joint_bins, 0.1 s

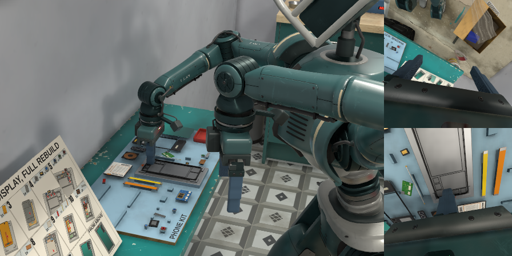R joints 77 62 -96 101 -100 74 -121, 439 -325 821, 0 0 -100, 33 94 0, 0. L joints -6 123 27 128 -53 84 -134, 306 282 1098, 0 0 -100, 0 100 0, 110. Torso joints 380. Base. Camera 456 1147 1625, -8 -90 -43, -100 7 4

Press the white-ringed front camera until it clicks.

128 128 130 129 128 130 145 39 128 128 128 128 128 128 128 255 128 128 128 128
